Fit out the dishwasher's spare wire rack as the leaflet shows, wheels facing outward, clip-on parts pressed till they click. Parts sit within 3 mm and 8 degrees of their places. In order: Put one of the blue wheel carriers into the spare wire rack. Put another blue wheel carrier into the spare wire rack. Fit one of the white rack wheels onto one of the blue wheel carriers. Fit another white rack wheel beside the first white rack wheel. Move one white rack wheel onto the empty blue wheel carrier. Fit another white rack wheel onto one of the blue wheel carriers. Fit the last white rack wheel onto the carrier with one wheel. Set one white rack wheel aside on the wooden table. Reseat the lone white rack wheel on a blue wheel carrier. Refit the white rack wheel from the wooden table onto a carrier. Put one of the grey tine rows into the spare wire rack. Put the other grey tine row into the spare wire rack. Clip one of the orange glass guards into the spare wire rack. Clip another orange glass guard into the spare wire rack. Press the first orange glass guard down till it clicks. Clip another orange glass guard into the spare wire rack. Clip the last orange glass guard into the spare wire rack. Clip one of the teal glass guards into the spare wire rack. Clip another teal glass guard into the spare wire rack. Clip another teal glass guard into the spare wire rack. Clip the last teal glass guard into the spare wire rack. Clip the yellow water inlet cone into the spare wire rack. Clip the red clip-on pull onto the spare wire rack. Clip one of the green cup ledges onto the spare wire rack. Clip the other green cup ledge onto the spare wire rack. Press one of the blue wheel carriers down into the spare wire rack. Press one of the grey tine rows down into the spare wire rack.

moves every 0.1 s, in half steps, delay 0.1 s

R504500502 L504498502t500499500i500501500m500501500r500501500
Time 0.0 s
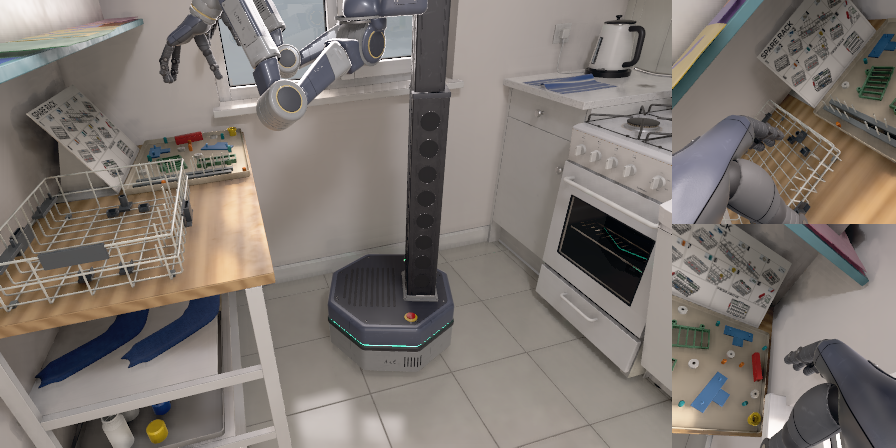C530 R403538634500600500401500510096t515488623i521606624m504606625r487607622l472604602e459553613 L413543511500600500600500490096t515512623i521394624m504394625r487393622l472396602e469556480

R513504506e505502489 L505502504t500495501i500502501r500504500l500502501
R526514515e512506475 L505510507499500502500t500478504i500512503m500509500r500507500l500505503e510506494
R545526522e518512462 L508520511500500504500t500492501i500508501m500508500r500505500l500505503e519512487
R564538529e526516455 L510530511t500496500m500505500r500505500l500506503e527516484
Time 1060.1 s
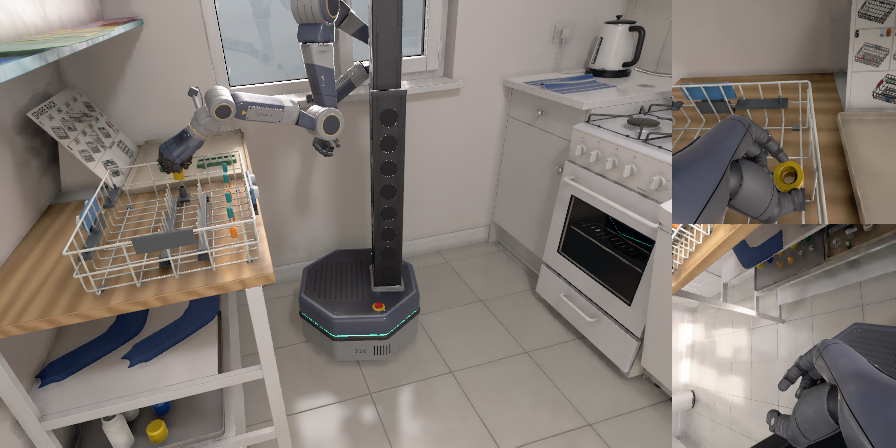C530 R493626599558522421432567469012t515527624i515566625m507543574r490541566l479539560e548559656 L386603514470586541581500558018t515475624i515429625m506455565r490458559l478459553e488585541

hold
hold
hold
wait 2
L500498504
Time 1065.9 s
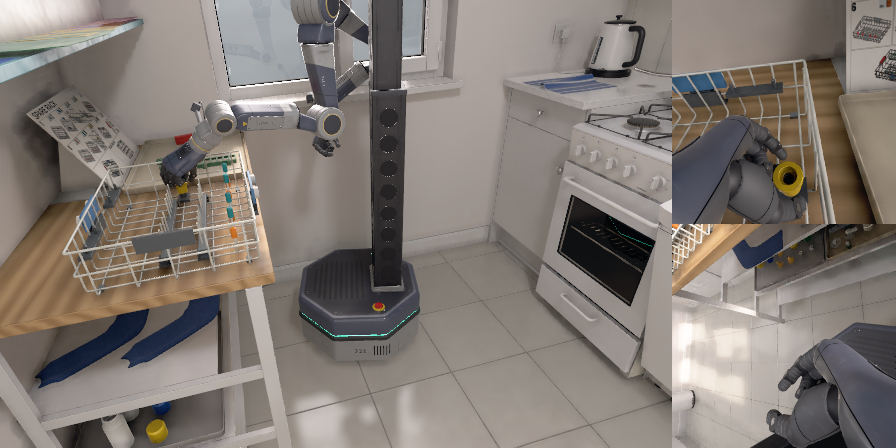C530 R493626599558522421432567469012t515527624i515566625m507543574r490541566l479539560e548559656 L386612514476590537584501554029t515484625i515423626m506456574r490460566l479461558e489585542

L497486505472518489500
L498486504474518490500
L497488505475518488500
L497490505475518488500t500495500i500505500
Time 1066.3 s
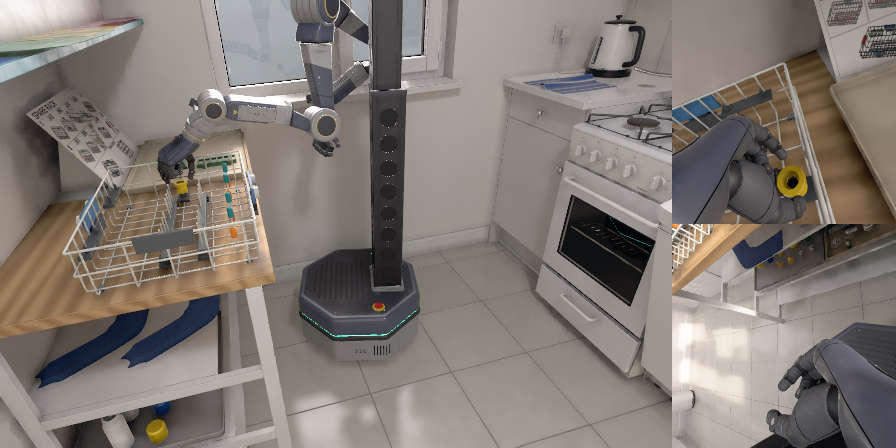C530 R493626599558522421432567469012t515527624i515566625m507543574r490541566l479539560e548559656 L386609514488597520591503541029t515484625i515423626m506457574r490460566l479461560e486585538

L498494504473518487500t500494500
L500496504475518488500t500491500i500509500
L501500503486510493500t500497500i500505500
Lt500494499i500507499m500500499r500500499l500500499
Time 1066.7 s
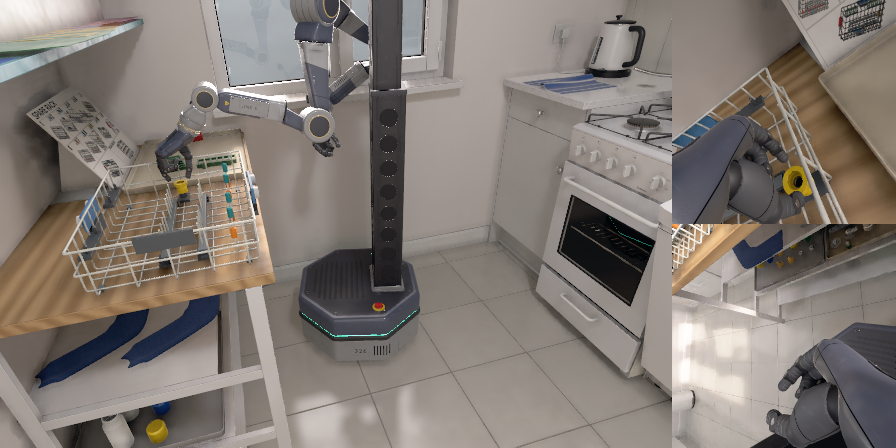C530 R493626599558522421432567469012t515527624i515566625m507543574r490541566l479539560e548559656 L385608514499600501596501528021t515478625i515428626m506457574r490460566l479461560e483584534

L502502501500500500500t500497500i500504500m500500501r499500500l500499500
L502502501t500495500i500505500m500500501l500499500
Lt500496500i500504500m500500501r500500501l500500501
Lt500497499i500504499
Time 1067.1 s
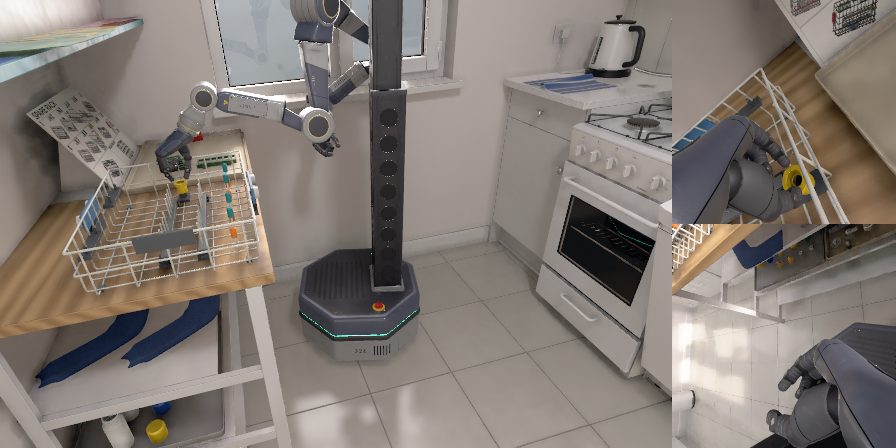C530 R493626599558522421432567469012t515527624i515566625m507543574r490541566l479539560e548559656 L385609514500600500596500527012t515473625i515435626m506457574r490460566l479460559e482584534

Lt500490497i501510497m500500498r500500498l500500498
Lt500498499i500503499m500500499r500500499l500500499
Lt500494498i501506498m500500498r500500498l500500498
L501502498t501490497i502509497m500500497r500500497l500500497
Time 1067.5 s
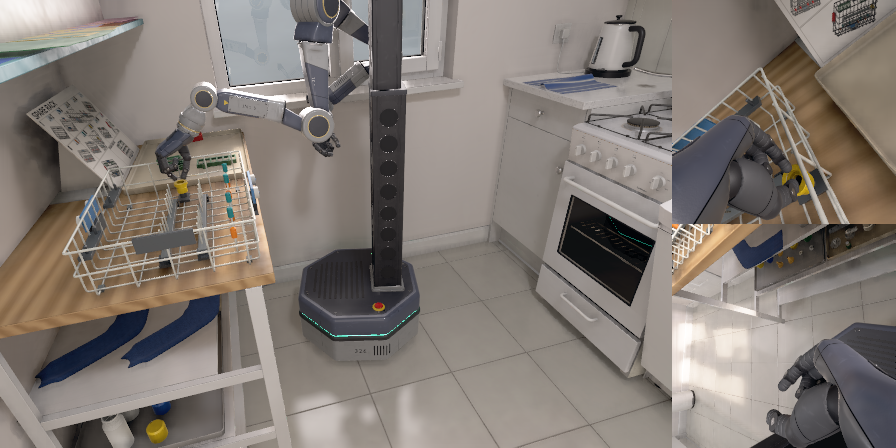C530 R493626599558522421432567469012t515527624i515566625m507543574r490541566l479539560e548559656 L385609514500600500596500527000t515465623i516443624m506457573r490460565l479461559e483584534

L501506498t501488496i502511496l501500497
L501508498t501492498m500500497r500500497l501499498
L502510501t499509503i498490503m500500502r500500502l501501503
L502510501r500501503l500501503
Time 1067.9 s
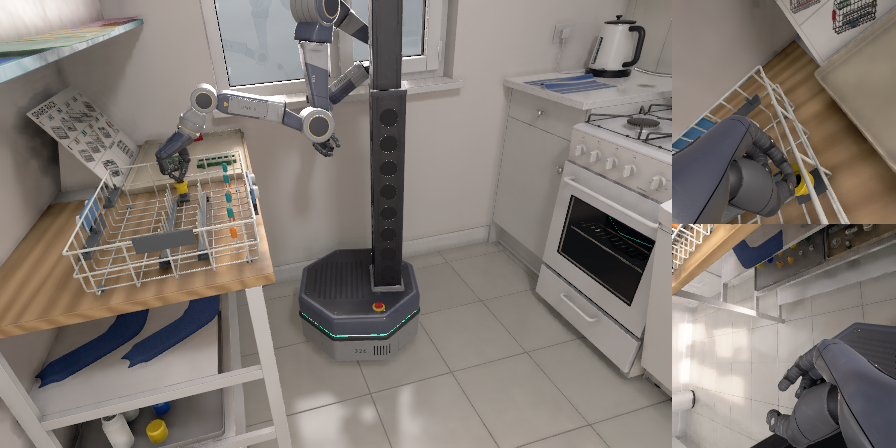C530 R493626599558522421432567469012t515527624i515566625m507543574r490541566l479539560e548559656 L385610514500600500596500527000t516459621i517448622m506457570r490460562l479460556e483584534

L502508501i498491503r500500502
Lt499509503i498490503m500500502r500500502l500500501
Lt500511503i498488504
Lt500512503i498486504
